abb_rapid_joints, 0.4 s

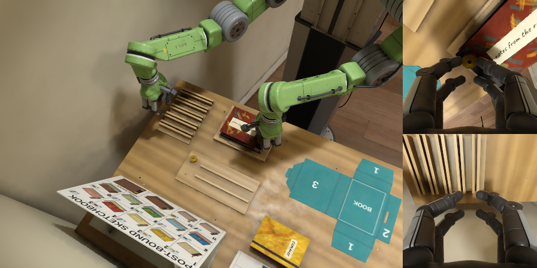R joints 14 -13 76 45 127 139 101, 499 -298 122, 0 0 -100, 98 21 0, 20, tips 19 -18 146, 18 18 147, -18 18 146, -18 -18 146. L joints -28 -47 83 66 134 128 -142, 354 50 69, 0 0 -100, -57 -82 0, 20, tips 18 17 146, 18 -19 147, -18 -15 145, -18 15 146. Torso joints 760. Base. Camera 780 252 1014, -28 -36 -89, -66 75 -9
T_ROB_R: MoveAbsJ [13.7,-13.1,76.4,45.3,127.1,139.0,100.9], vmax, fine, tool0;
T_ROB_R: g_MoveTo 19.5;
T_ROB_R: Set_thumb [18.6,-17.6,146.3];
T_ROB_R: Set_index [18.4,17.9,146.8];
T_ROB_R: Set_middle [-18.4,18.1,146.2];
T_ROB_R: Set_ring [-18.4,-17.8,146.5];
T_ROB_L: MoveAbsJ [-28.4,-47.4,83.5,66.4,134.1,128.2,-141.9], vmax, fine, tool0;
T_ROB_L: g_MoveTo 20.3;
T_ROB_L: Set_thumb [18.4,17.2,146.5];
T_ROB_L: Set_index [18.4,-19.1,146.6];
T_ROB_L: Set_middle [-18.4,-14.9,145.3];
T_ROB_L: Set_ring [-18.4,14.8,145.7];
Set_torso [760.0];
Set_base [0.0,0.0,0.0];

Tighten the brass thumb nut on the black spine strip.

T_ROB_R: Set_thumb [18.6,-17.7,146.3];
T_ROB_R: Set_index [18.4,17.8,146.9];
T_ROB_R: Set_middle [-18.4,18.8,145.8];
T_ROB_R: Set_ring [-18.4,-18.1,146.6];
T_ROB_L: MoveAbsJ [-27.1,-48.5,87.0,62.7,135.4,126.2,-165.6], vmax, fine, tool0;
T_ROB_L: g_MoveTo 4.1;
T_ROB_L: Set_thumb [18.4,9.9,144.5];
T_ROB_L: Set_index [18.4,-8.4,143.5];
T_ROB_L: Set_middle [-18.4,-8.8,143.3];
T_ROB_L: Set_ring [-18.4,9.2,143.7];
Set_base [0.1,0.0,0.0];
